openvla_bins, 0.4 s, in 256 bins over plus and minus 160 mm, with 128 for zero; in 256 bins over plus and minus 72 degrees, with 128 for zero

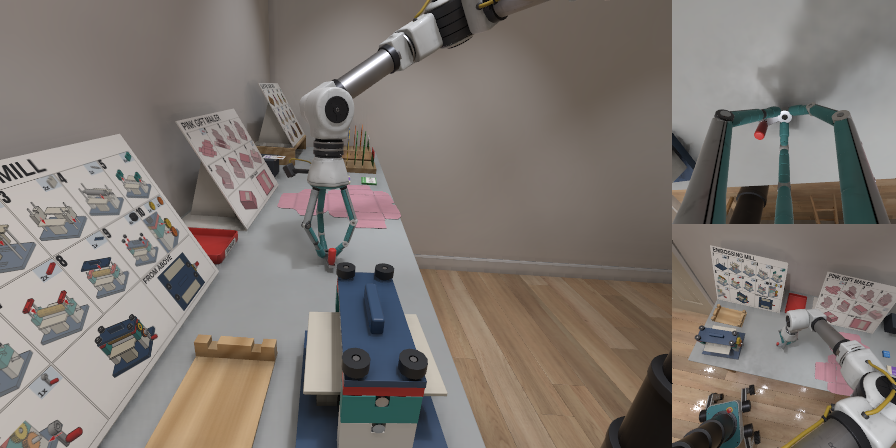R -21 59 740, -3 95 31, 67 -21 71, 15, tips 0 -12 198, 12 7 199, -13 8 199. Base. Camera 364, 5 -92 -38

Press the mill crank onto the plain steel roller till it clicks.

133 116 110 113 161 135 0 128 128 128 126 129 128 128 128 128 128 128 128
